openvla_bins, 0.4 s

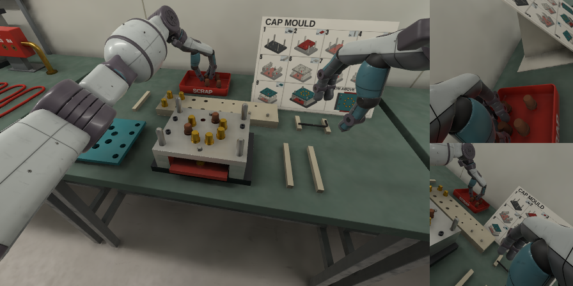R 244 -74 391, -1 63 78, -9 -77 63, 70, tips 22 13 153, 33 103 155, 9 103 154. L -41 -289 828, 10 67 74, -86 43 -27, 12, tips 21 -40 153, 34 -76 155, 9 -68 153. Base. Camera 413, 0 -72 -70

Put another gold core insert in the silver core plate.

128 128 128 128 128 128 151 128 128 128 128 128 128 128 128 128 126 104 100 128 128 128 45 128 129 128 127 127 128 128 122 128 128 128 128
